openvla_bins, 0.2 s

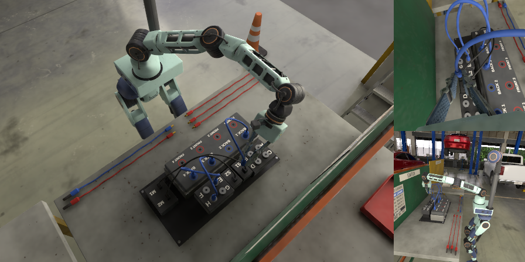R 181 98 944, -36 75 55, -71 -61 36, 16. Base. Camera 1161, -1 -50 -87

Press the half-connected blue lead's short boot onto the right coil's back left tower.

117 143 132 125 128 136 13 128 128 128
